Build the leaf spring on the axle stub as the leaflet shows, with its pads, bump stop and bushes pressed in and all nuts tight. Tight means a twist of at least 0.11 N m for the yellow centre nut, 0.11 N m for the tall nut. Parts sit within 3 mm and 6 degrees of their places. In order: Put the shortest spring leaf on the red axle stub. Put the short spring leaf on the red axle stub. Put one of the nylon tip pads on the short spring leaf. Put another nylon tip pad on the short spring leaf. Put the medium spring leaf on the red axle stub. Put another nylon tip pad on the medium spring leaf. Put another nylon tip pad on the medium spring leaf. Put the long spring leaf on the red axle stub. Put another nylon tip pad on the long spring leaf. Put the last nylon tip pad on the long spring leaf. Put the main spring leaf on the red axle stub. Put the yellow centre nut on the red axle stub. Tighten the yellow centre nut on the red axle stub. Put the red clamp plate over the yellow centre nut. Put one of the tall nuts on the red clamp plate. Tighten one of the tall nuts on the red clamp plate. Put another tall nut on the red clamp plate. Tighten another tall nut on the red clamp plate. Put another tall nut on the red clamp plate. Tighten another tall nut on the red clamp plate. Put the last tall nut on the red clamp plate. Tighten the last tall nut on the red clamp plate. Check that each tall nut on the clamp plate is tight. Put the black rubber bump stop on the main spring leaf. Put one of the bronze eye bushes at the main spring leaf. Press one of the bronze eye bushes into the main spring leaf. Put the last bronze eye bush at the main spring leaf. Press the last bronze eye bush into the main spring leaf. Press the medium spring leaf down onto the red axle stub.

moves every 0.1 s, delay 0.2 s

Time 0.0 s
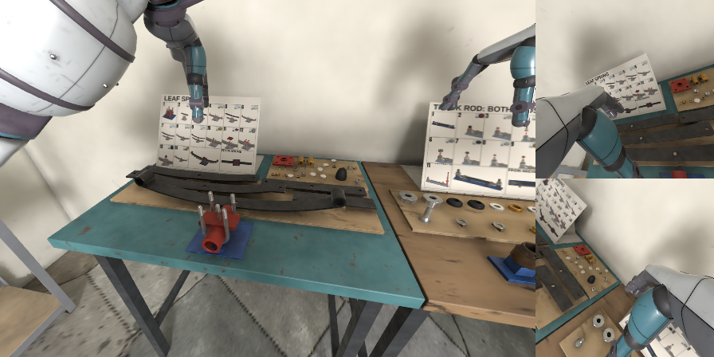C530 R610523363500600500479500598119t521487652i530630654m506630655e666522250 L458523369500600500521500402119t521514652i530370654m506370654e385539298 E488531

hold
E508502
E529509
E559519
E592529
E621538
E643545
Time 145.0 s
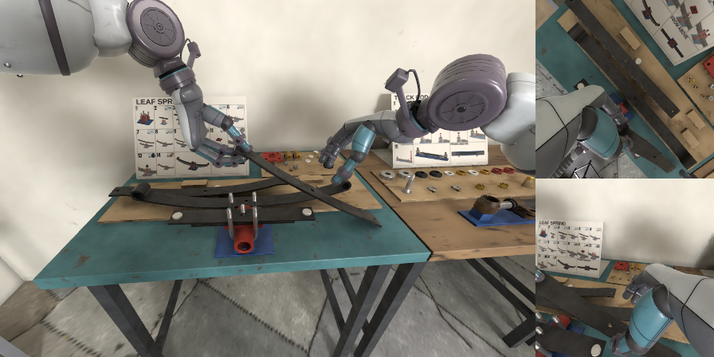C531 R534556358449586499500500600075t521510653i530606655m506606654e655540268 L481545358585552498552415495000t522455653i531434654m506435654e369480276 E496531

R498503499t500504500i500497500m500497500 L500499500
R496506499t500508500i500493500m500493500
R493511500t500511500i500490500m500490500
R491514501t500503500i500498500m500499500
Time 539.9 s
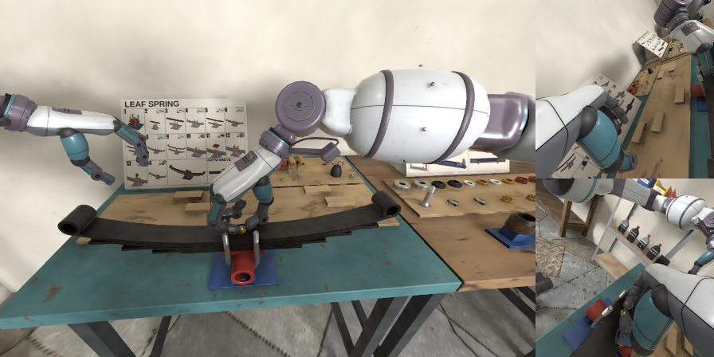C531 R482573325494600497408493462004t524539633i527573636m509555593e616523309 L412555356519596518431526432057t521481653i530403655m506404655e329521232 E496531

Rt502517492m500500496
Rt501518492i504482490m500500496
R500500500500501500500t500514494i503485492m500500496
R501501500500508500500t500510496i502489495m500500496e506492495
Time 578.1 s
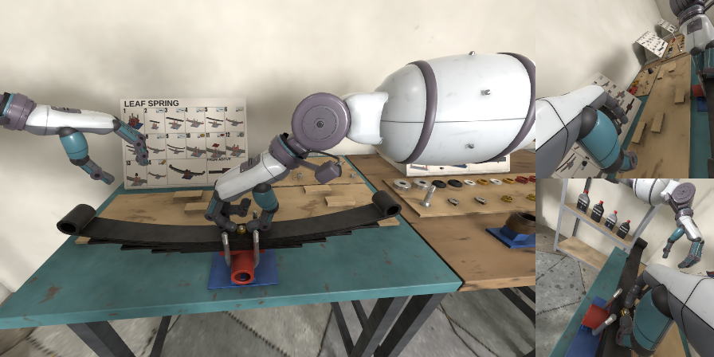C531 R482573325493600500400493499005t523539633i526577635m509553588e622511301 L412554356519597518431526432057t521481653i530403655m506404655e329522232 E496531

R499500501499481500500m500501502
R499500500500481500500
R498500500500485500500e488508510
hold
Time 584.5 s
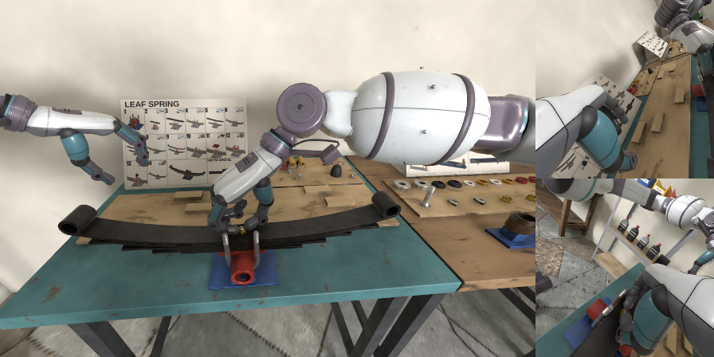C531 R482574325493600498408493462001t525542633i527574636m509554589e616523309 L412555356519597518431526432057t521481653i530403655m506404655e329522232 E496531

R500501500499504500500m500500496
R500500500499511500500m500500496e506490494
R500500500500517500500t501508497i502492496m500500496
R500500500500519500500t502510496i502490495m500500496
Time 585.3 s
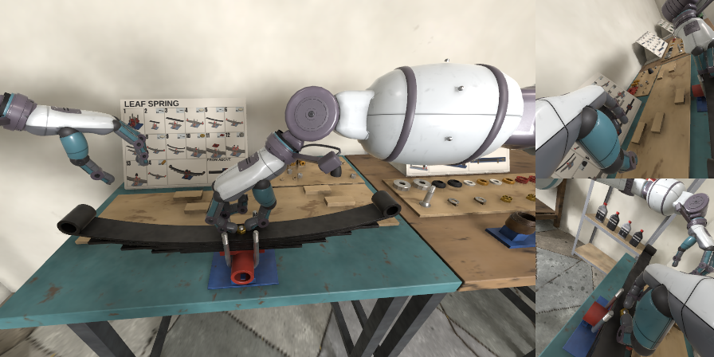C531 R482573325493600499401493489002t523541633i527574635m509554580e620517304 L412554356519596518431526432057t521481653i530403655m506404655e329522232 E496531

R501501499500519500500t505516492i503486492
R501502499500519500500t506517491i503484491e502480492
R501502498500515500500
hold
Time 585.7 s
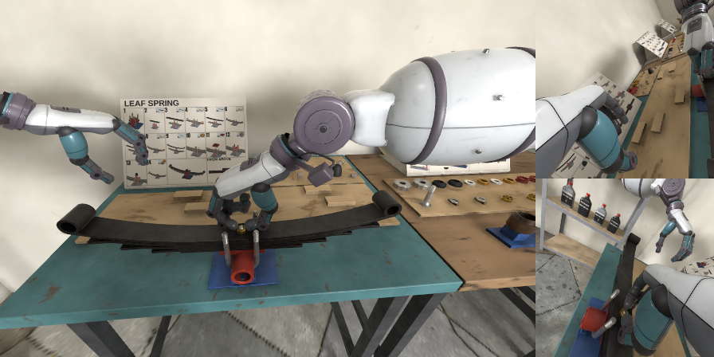C531 R482573325493600501402493517003t521542633i527574635m509556579e623508300 L412554356519596518431526432057t521481653i530403655m506404655e329522232 E496531

R500501498501502500500i502485492
hold
hold
hold
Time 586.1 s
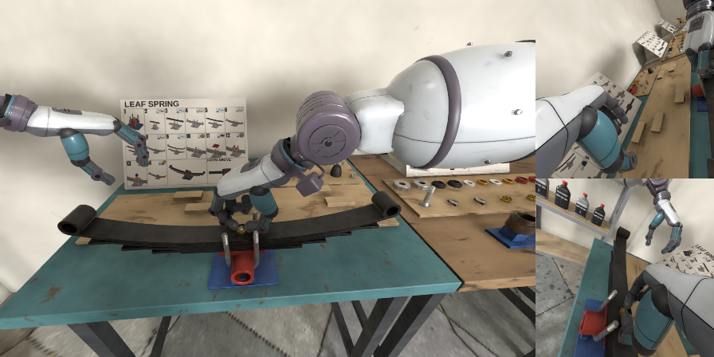C531 R483573325493600502405493530002t521542633i527573635m509556579e623505298 L412555356519597518431526432057t521481653i530403655m506404655e329522232 E496531

hold
hold
hold
hold
hold
hold
Rt508517491
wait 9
Rt509517491i503486493
hold
hold
hold
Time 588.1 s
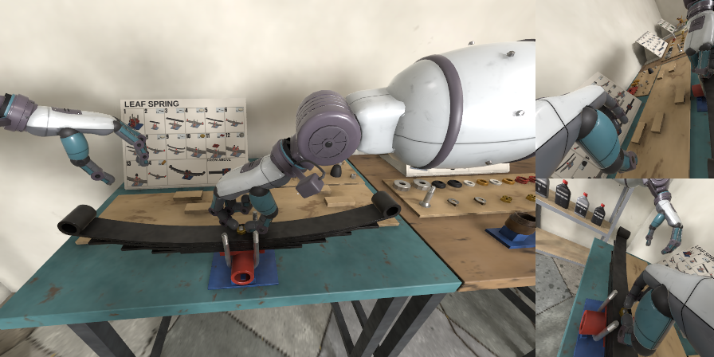C531 R483573325493600502405493530002t523542633i527573635m509556579e623505298 L412555356519597518431526432057t521481653i530403655m506404655e329522232 E496531

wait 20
Rt506516492i501487493
Rt503507497i500494497
Rt500499500i501500500
Ri501501500
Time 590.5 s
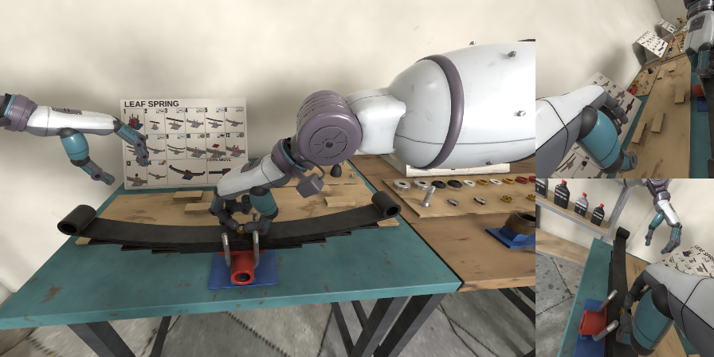C531 R483573325493600502405493530002t524542633i527573635m509556579e623505298 L412555356519597518431526432057t521481653i530403655m506404655e329522232 E496531

Rt500499500
Rt500498500i500502500
Ri500502500
hold
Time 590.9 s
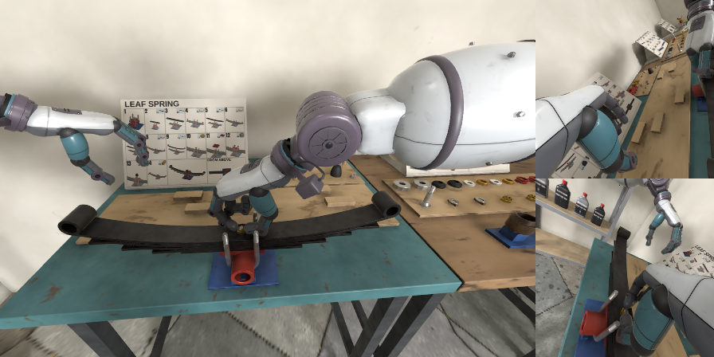C531 R483574325493600502405493530004t524541633i528575635m509556579e623505299 L412555356519596518431526432057t521481653i530403655m506404655e329522232 E496531

Rm500499502
Ri499501500m500499507
Rm500500507
Rm500500507
hold
Rm500500504
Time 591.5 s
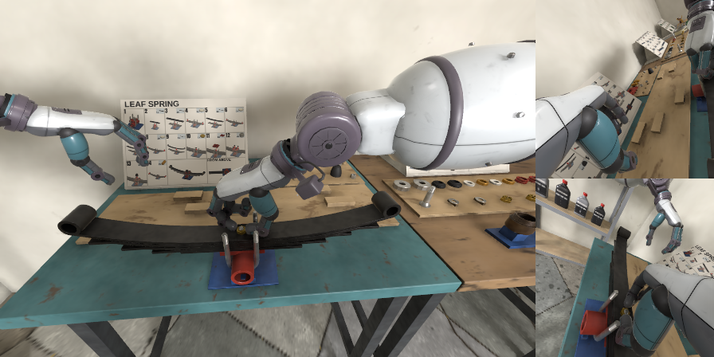C531 R483574325493600502405493530006t524539633i527577635m509555584e623505299 L412555356519597518431526432057t521481653i530403655m506404655e329522232 E496531

Rm500500505
Rm499500505
Rm499499504
hold
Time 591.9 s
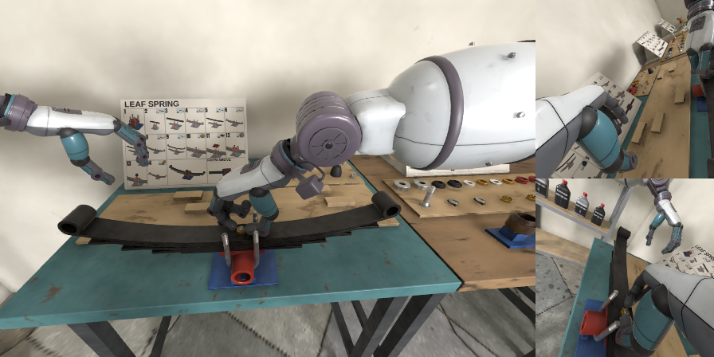C531 R483574325493600502405493530006t524539633i527577635m509555590e623505298 L412555356519597518431526432057t521481653i530403655m506404655e329522232 E496531

Rm500499500
Rm500500499
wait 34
R500500499500492500500
R499500498500484500500
R499501499499481500500e498515507
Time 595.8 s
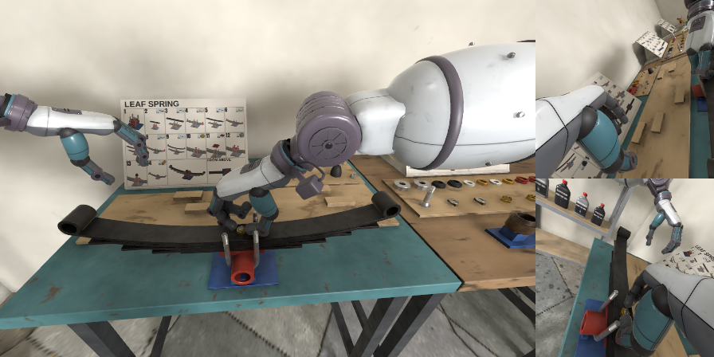C531 R483574325493600502405493530006t524539633i527577635m508554593e623505299 L412555356519597518431526432057t521481653i530403655m506404655e329522232 E496531

R499501501499481500500
R499500501500481500500
R499500500500481500500
R499500500499481500500e491515511
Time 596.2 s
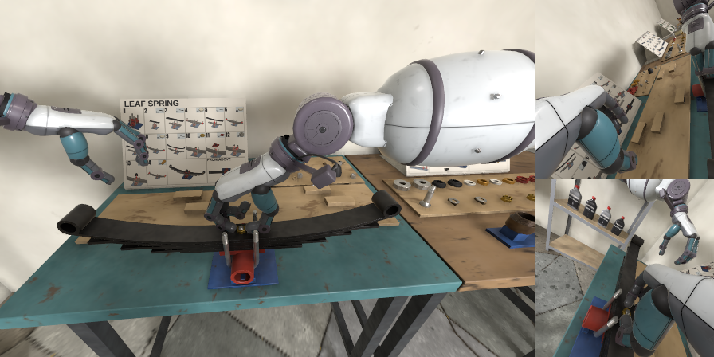C531 R482573324493600500400493506006t524539633i527577635m508554593e622510301 L412554356519597518431526432057t521481653i530403655m506404655e329522232 E496531

R499501500499481500500
R499500501500481500500
R499501500500483500500
R499500500499489499500
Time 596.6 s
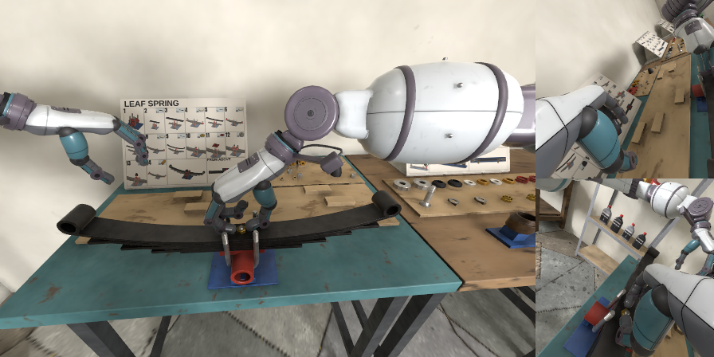C531 R482573324493600499403493478006t524539633i527577635m508554593e619517305 L412554356519597518431526432057t521481653i530403655m506404655e329522232 E496531

hold
R500500500
hold
hold
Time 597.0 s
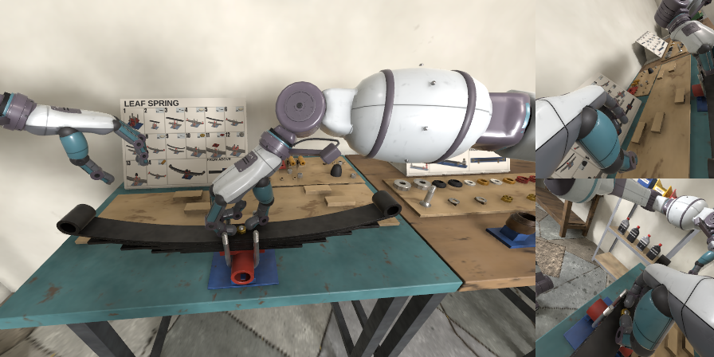C531 R482573324494600497408493462006t524539633i527577635m508554593e616522309 L412554356519597518431526432057t521481653i530403655m506404655e329522232 E496531

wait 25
Rt500501500i499499500
Rt500505500i500496500
Ri500495500
Rt500499500
Rt500499500i500499500
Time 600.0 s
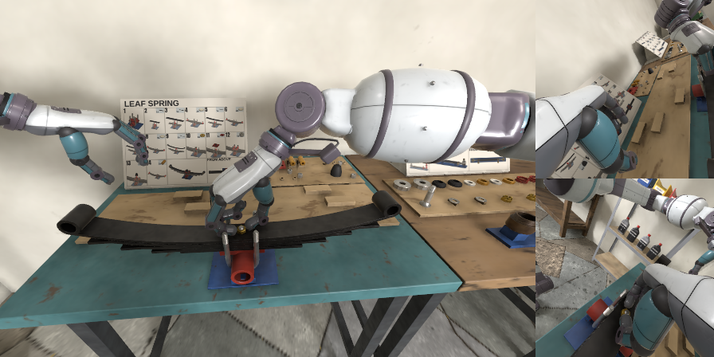C531 R482573324494600497408493462004t524540633i526576635m508554593e616521309 L412554356519597518431526432057t521481653i530403655m506404655e329522232 E496531

Rt501505498i501494497m500500499
Rt502513495i502489494m501500496
Rt502511496i502490495
Rt501512495i502489494m500500496
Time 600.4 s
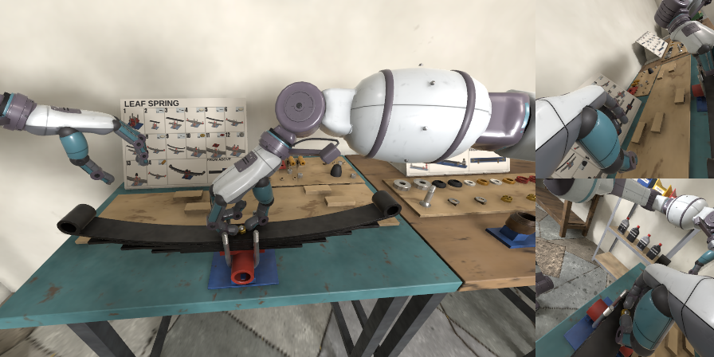C531 R482573324494600497408493462003t524540633i527573635m508554593e616521309 L412554356519597518431526432057t521481653i530403655m506404655e329522232 E496531

Ri502488494m500500496
Rt501513494m500500496
Rt502514494i503487493m500500496
R500500500500501500500
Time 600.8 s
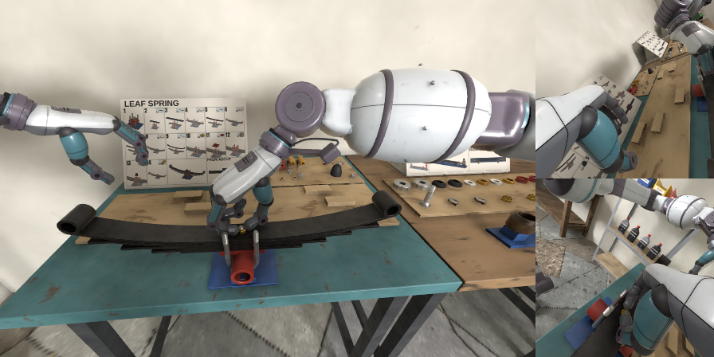C531 R482573324494600497408493462002t524541633i527573636m509554587e616521309 L412554356519597518431526432057t521481653i530403655m506404655e329522232 E496531

R500500500500506500500t502515493i503486492m500501497
R500500499500512500500e508489492
R500500499501515500500t502516493i502485492m500501497
R500501500501516500500
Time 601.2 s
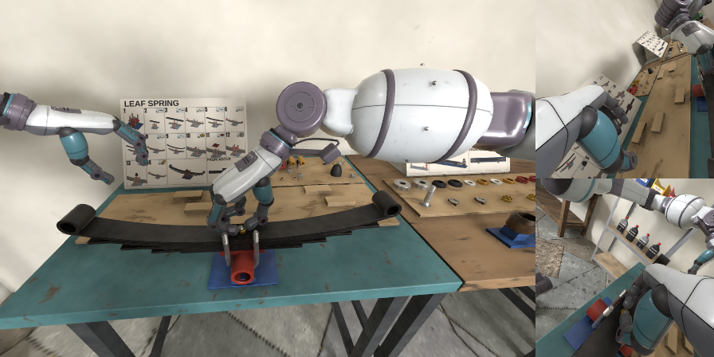C531 R482573324494600497407493465002t524541633i528573636m509554583e616521308 L412554356519597518431526432057t521481653i530403655m506404655e329522232 E496531

R500501500500516500500t503517492i502484491
R500501500500516500500e507483490
R500501500500511500500t505518491i501483490m500500499
hold
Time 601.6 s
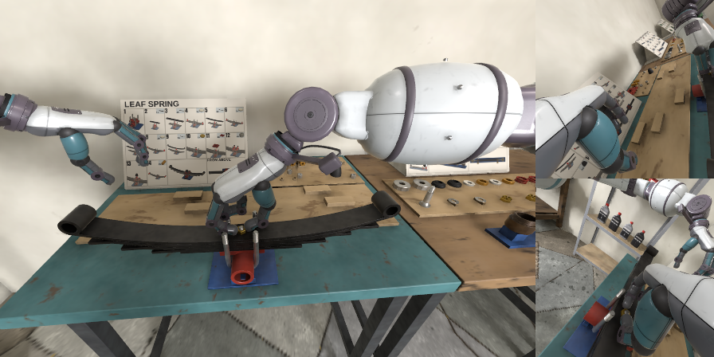C531 R482574325493600499401493487002t522541634i529573636m509555580e620516305 L412555356519596518431526432057t521481653i530403655m506404655e329522232 E496531

hold
hold
hold
hold
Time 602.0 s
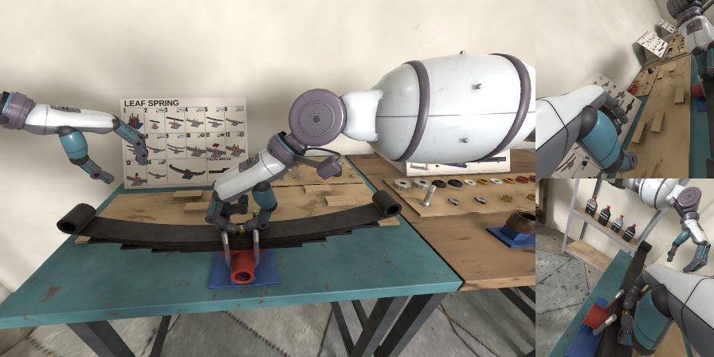C531 R482573324493600499400493496002t521541633i527574636m509555579e621512303 L412554356519596518431526432057t521481653i530403655m506404655e329522232 E496531

hold
hold
hold
hold
Rt507519490m500500499
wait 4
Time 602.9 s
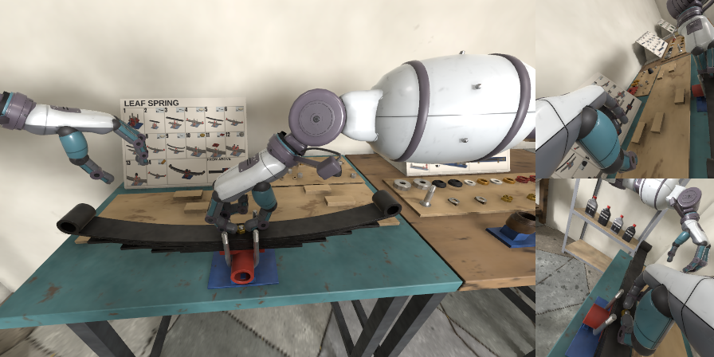C531 R482573324493600499400493495002t522541633i527574636m509555579e621512303 L412554356519597518431526432057t521481653i530403655m506404655e329522232 E496531

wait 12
Rt508519491
hold
hold
hold
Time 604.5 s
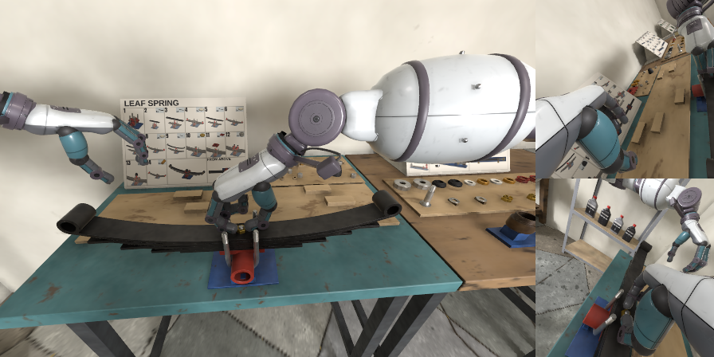C531 R482573324493600499400493495002t522541634i527574636m509555579e621512303 L412554356519596518431526432057t521481653i530403655m506404655e329522232 E496531

hold
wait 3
R500501500500506500500
R500501500500511500500
R500501500500513500500
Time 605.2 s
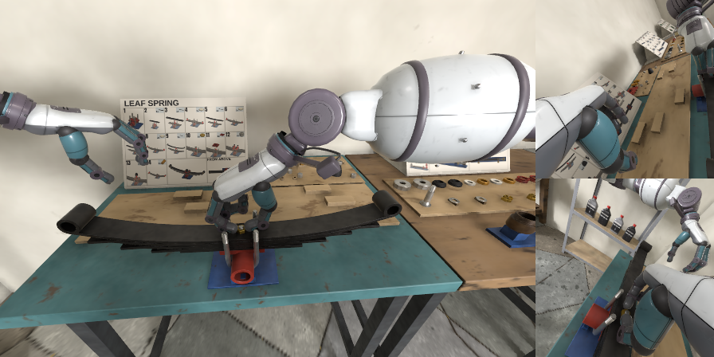C531 R482573324493600499400493495002t523541634i527573636m509555579e621512303 L412554356519596518431526432057t521481653i530403655m506404655e329522232 E496531

R500501500500512500500
R500501500500512500500
R500501500500513500500e501482493
R500501500501513500500
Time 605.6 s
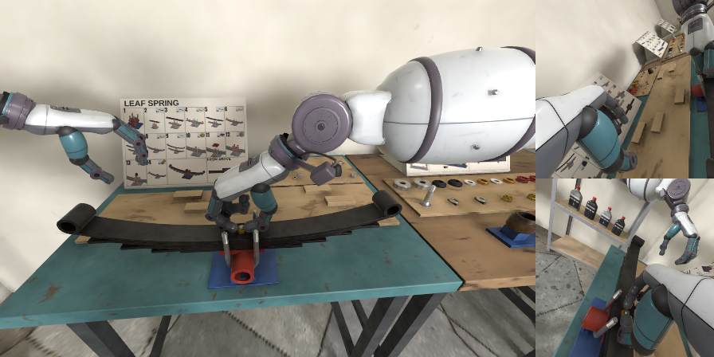C531 R482573324493600500401493511002t522541634i527574636m509555579e622508301 L412554356519596518431526432057t521481653i530403655m506404655e329522232 E496531

R500501500501512500500e501494497
R500501501500508500500
hold
hold
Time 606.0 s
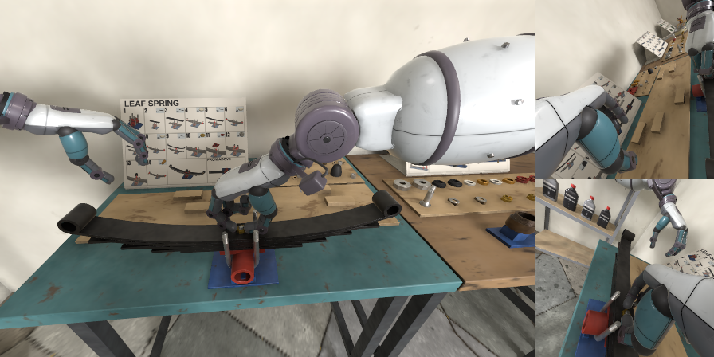C531 R482573324494600502404493527003t522541634i527574636m509555579e622503299 L412554356519596518431526432057t521481653i530403655m506404655e329522232 E496531

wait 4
Rt510519490
hold
hold
hold
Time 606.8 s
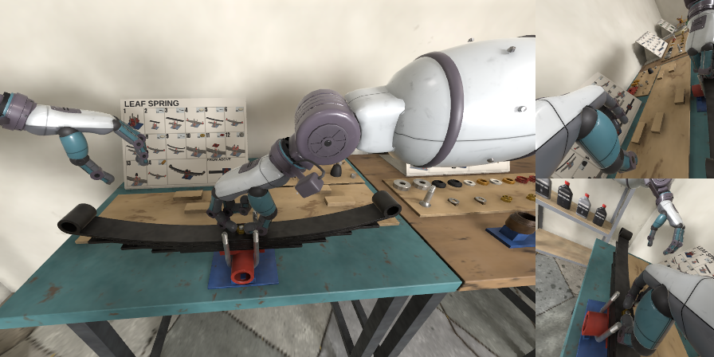C531 R482573324494600502405493529003t523541633i527574637m509555579e622503299 L412554356519596518431526432057t521481653i530403655m506404655e329522232 E496531

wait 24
Rt504511495i501490494
Rt500501500i500499500
Rt500499500i500501500
hold
Rt500498500i500502500
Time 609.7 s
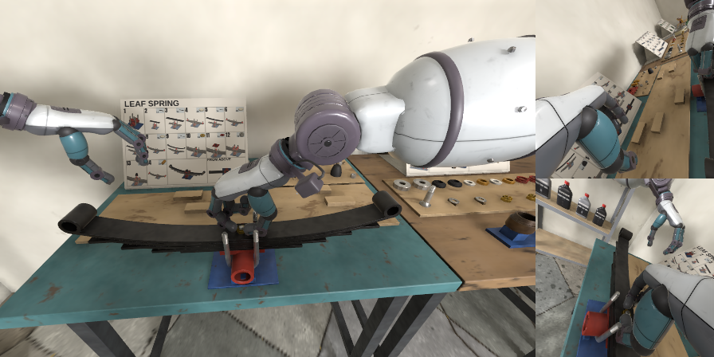C531 R482573324494600502405493529003t524541634i527574637m509555579e622503299 L412554356519596518431526432057t521481653i530403655m506404655e329522232 E496531

Ri500502500
R500500500t500497500i500502500
hold
R500500500500497500500t500499500i500502500m500500502
R500500501500491500500t500501500i499501499m500499507
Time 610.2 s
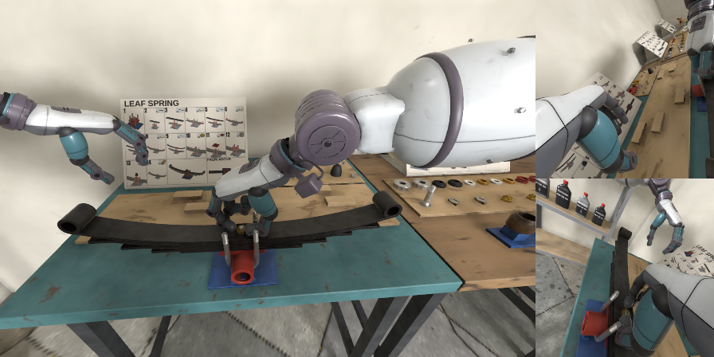C531 R482573324494600502405493530007t524538634i527577637m509555579e622503298 L412554356519597518431526432057t521481653i530403655m506404655e329522232 E496531

R500501501500485500500t500502500m500500507
R500501501500483501500m500500504
R499500500500483501500m500500504
R499500500499483500500m500500505e495516509
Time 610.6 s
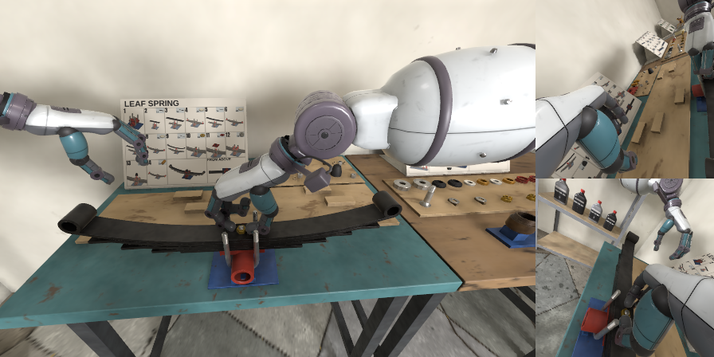C531 R482573325493600501401493515007t524538634i526578636m509555585e623507300 L412554356519597518431526432057t521481653i530403655m506404655e329522232 E496531

R499500500499483499500m500499506
R499500500500483500500
R499501500500483500500m500500502e491514510
R499501501499483500500i500499500m500500501
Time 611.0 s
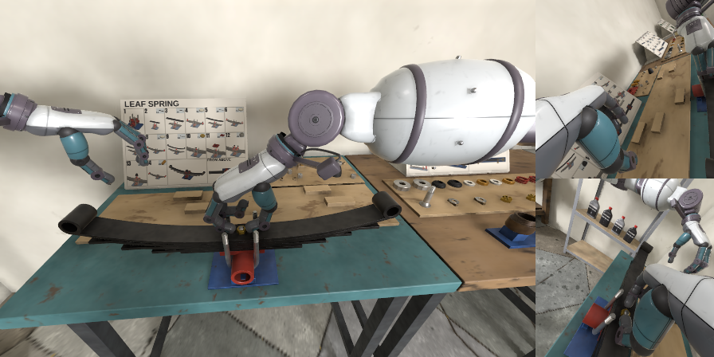C531 R482574325493600499401493490006t524539634i526578636m509554591e621514303 L412555356519597518431526432057t521481653i530403655m506404655e329522232 E496531

R499500501499486499500
Rm500500501
R500500500500498500500
hold
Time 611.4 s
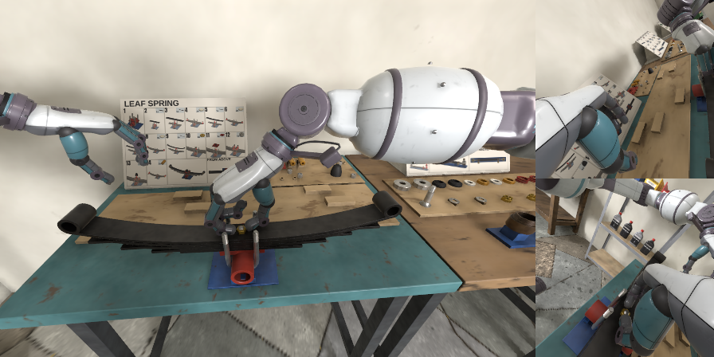C531 R482573324493600498405493469006t524539634i526577636m509554592e617520307 L412554356519597518431526432057t521481653i530403655m506404655e329522232 E496531

R500500500
Ri500496500
Ri501494500
hold
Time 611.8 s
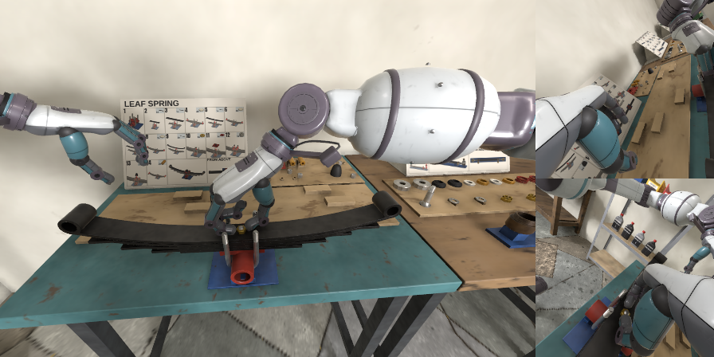C531 R482573324493600498405493469006t524539634i526577636m509554593e617521308 L412554356519597518431526432057t521481653i530403655m506404655e329522232 E496531

Ri501494500
Rt500504498i500496498m500500499
Rm500500498
Rm500500497
hold
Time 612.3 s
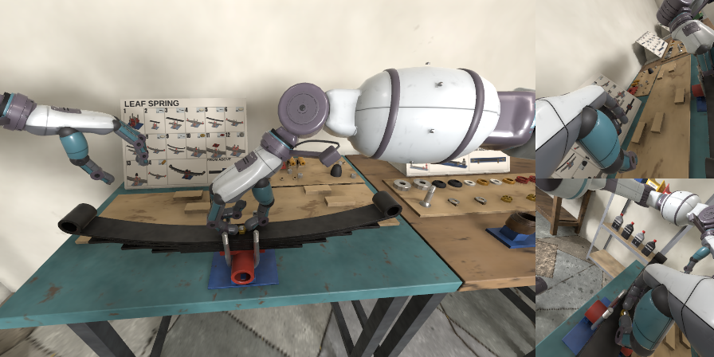C531 R482573324493600498405493469003t524539634i527571636m509554592e617520308 L412554356519596518431526432057t521481653i530403655m506404655e329522232 E496531

Rm500500498
hold
R501500500500502500500
R501500500500506500500
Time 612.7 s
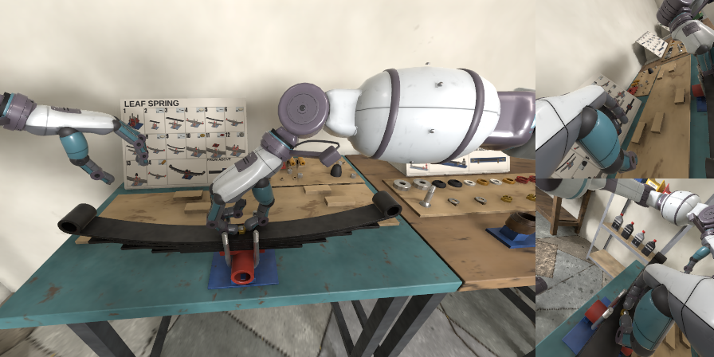C531 R482573324493600497405493469003t524539633i527572636m509554589e617520308 L412554356519597518431526432057t521481653i530403655m506404655e329522232 E496531

R501500500500510500500e505490494
R501500500500511500500 Le500500500
R501501500501511500500e506490493
R501502500500511500500t501506498i501494497m500500498
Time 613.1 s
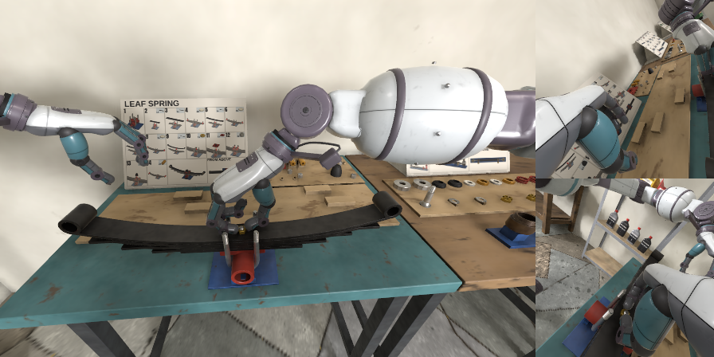C531 R482574325493600498403493476002t524540633i527572636m509554589e619519306 L412555356519597518431526432057t521481653i530403655m506404655e329522232 E496531

R501500500500511500500
R502500500500511500500e506487492
R501500500501511500500t502507498i501492496m500500499
R501500501501512500500i502491496m500500499
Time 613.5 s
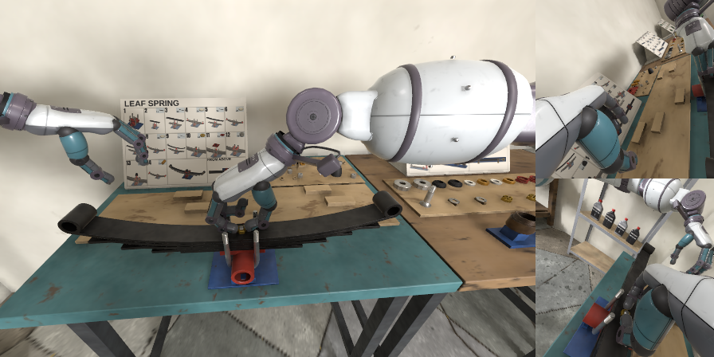C531 R482573324493600499401493492002t523541633i527572636m509554587e621515304 L412554356519596518431526432057t521481653i530403655m506404655e329522232 E496531

R501500501500512500500
R502501500500511500500t502508498i502490495m500500498
R502501500500509501500
Rt503509497i502489494
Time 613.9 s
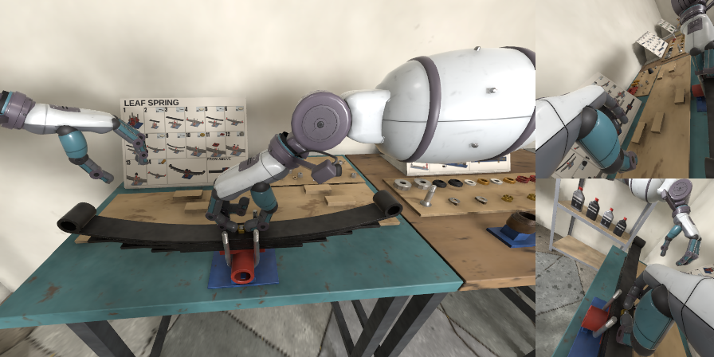C531 R482573325494600500401494509002t523541633i527573636m509554586e622508301 L412554356519596518431526432057t521481653i530403655m506404655e329522232 E496531

R501501500
Rt503509496i502487493m500500499
hold
Rt503510495i502486492m500501498
